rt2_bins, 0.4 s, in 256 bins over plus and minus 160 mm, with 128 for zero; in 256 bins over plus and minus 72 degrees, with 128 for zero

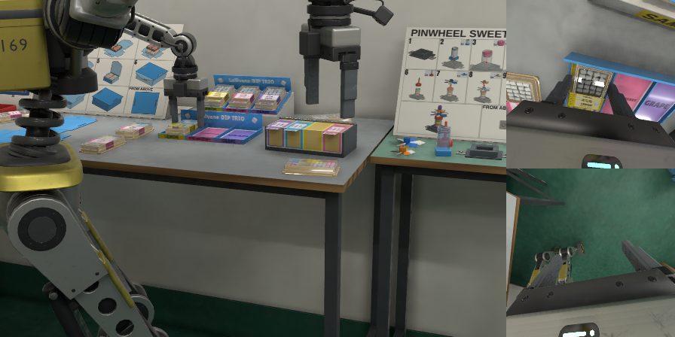R 378 -411 223, 0 0 -100, 0 -100 0, 110. L 371 411 26, 1 0 -100, 74 -67 0, 66. Base. Camera -109 -1360 435, 34 90 -29, 93 -36 -2

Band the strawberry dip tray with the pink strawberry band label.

0 128 128 128 128 128 128 0 129 129 166 128 128 128 101 128 128 128
